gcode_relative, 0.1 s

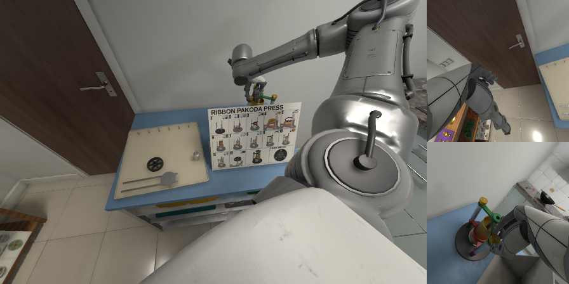R 535 -577 221, 1 1 -100, -17 -99 -1, 20, tips 15 31 134, 25 67 135, 7 67 134, -11 46 60. L 583 314 465, 0 0 -100, -100 0 0, 104, tips 9 10 133, 25 -112 135, 7 -113 135, -11 -113 131. Base. Head -35 50. Camera 117 -44 641, 52 -37 -77, -57 -82 0

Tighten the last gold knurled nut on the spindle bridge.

T1 G91 G1 X0.0 Y0.0 Z0.0 A0.1 B0.0 C-9.7 S5.1
T1 M100 (thumb) -0.8 -3.2 1.4
T1 M100 (index) 0.5 1.4 0.5
